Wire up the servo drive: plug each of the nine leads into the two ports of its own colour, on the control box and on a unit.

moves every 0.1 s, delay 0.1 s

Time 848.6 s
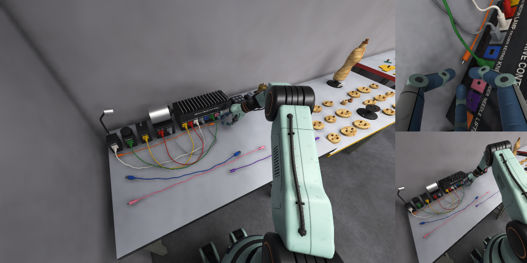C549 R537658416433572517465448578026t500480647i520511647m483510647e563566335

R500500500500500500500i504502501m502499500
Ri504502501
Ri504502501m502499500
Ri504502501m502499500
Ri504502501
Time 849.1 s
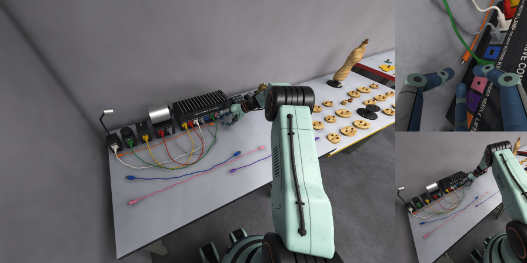C549 R537658416433572517464448578030t500479647i527516648m487508647e563566335

Ri504503501m502499500
Ri504503501
Ri504503501m502499500
Ri504502501
Ri506503501m503498500
R497502502i506503501
R494503504i506503501
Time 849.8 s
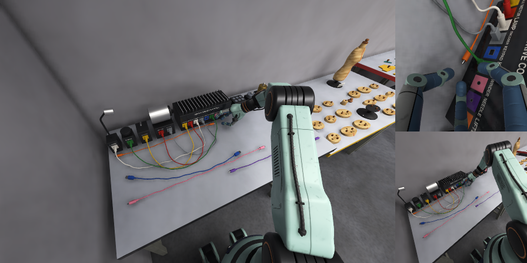C549 R537658416433572517464448578033t500479647i534520650m489506647e563566335

R494503503i506504500
R495503501i506504500
Ri506504500
Ri506503500
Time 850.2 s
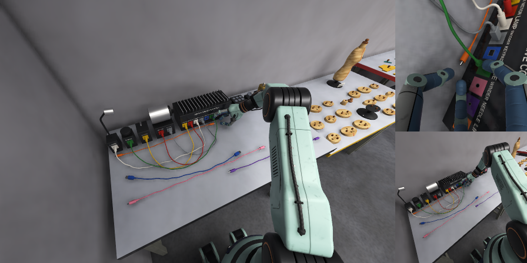C549 R535659417433572517464448578037t500479647i541524651m491505647e562567335

Ri507503500
Ri507503500
Ri502501499
Ri505503499
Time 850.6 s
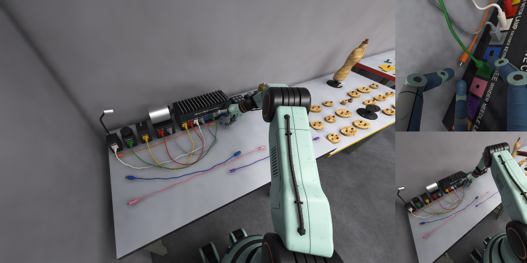C549 R535660417433572517464448578043t500479647i549528651m491505647e562567335

hold
Ri506504499
Ri505503499
Ri504503499
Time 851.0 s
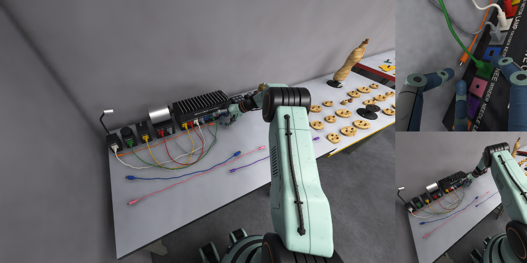C549 R535660417433572517464448578046t500479647i554531650m491505647e562567335

Ri504502499
Ri503502499
Ri503502499
Ri503502499
Ri503502499
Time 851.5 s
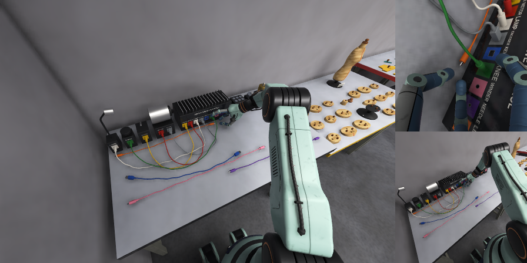C549 R535660417433572517464448578051t500479647i560535648m491505647e562567335

Ri503502499
Ri502501499
R499500500
R497501499
R494502499
R491503499
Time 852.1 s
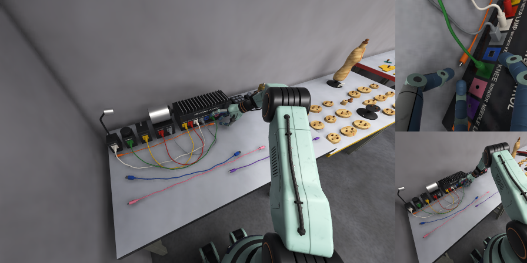C549 R534660417433572517464448578053t500479647i563536647m491505647e562567335

R489504499
R488504499
R487503498
R487502498
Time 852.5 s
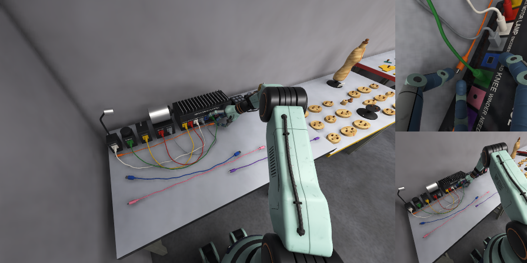C549 R530661417433572517464448578053t500479647i563536647m491505647e559567336

R489501498
R492500498
R494500498
R496500499
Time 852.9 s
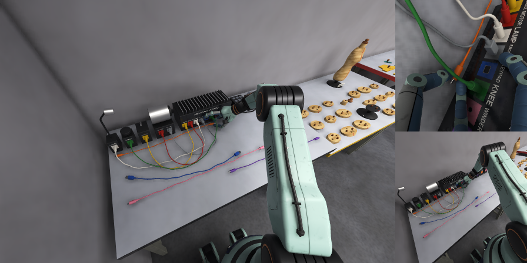C549 R525662416433572517464448578053t500479647i563536647m491505647e557566336

R498501499
hold
hold
hold
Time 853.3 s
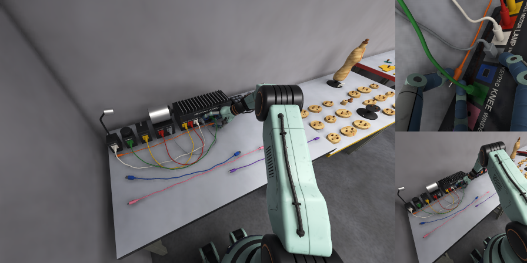C549 R524662415433572517464448578053t500479647i563536647m491505647e556566335

R499500501
hold
R499501500
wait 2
Rt500503501
Rt500503500
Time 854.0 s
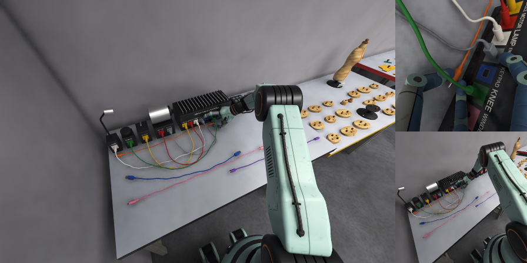C549 R523662416433572517464448578053t500479646i563536647m491505647e556566336

Rt500503500
Rt500503500
hold
Rt500503500
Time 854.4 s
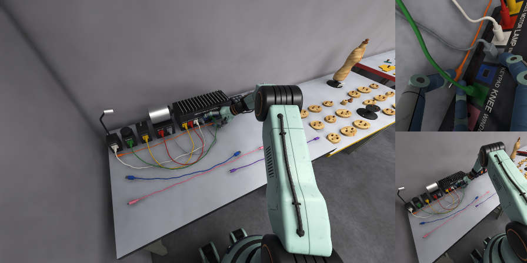C549 R523662416433572517464448578051t500483647i563536647m491505647e556566336

Rt500503500
hold
hold
hold
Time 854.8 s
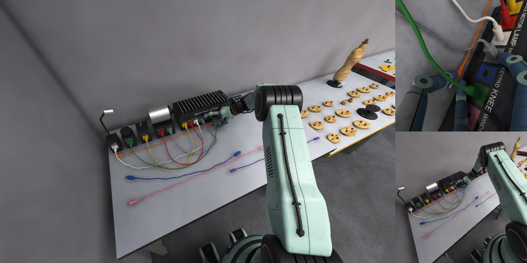C549 R523662416433572517464448578049t500486647i563536647m491505647e556566336

Rt500501499
hold
R501499501
R503499501
